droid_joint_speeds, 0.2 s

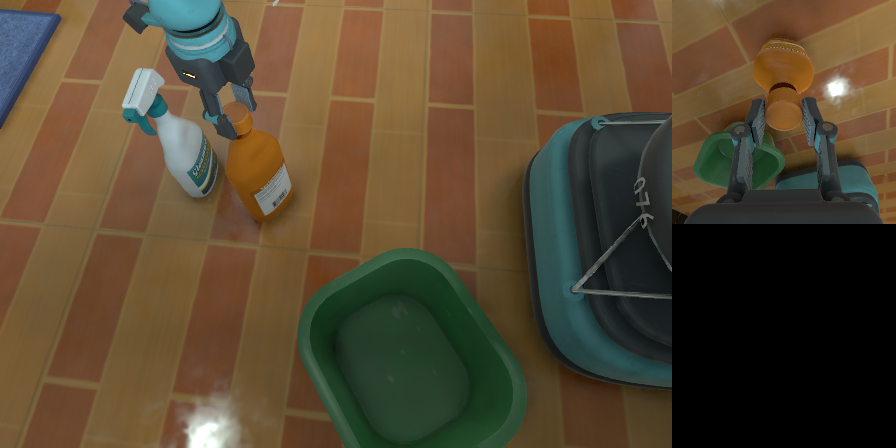R joints 6 53 80 0 47 -165, 722 -70 268, 0 0 -100, -36 -93 0, 38. Torso joints 55. Camera 538 256 711, 7 -37 -92, -99 -9 -4

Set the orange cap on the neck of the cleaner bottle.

[0.00, 0.08, -0.02, 0.00, -0.05, 0.00, 0.71, -0.001]
